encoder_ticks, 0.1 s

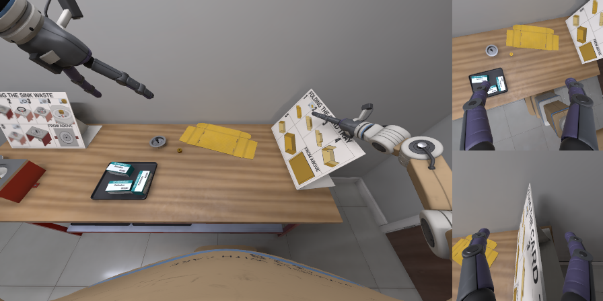R joints 26 39 -2 72 -38 -13 148, 616 -443 253, 90 20 -40, 6 -94 -33, 126, tips 0 -75 146, 0 74 146. L joints 132 45 -93 111 -84 22 -121, 414 242 496, 38 -22 -90, -23 -96 13, 126, tips 0 75 146, 0 -74 147. Torso joints 681. Base. Head 0 52. Camera 91 -1 694, 62 0 -79, 0 -100 0
2340,2488,2030,2862,1615,1901,3737,126,0,-75,146,0,74,146,3553,2564,995,3312,1096,2295,672,126,0,75,146,0,-74,147,681,0,0,2048,2047,2635

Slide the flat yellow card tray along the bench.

2345,2518,2053,2892,1573,1888,3772,126,0,-75,146,0,74,146,3553,2564,995,3312,1095,2295,673,126,0,75,146,0,-74,147,681,0,0,2048,2047,2635
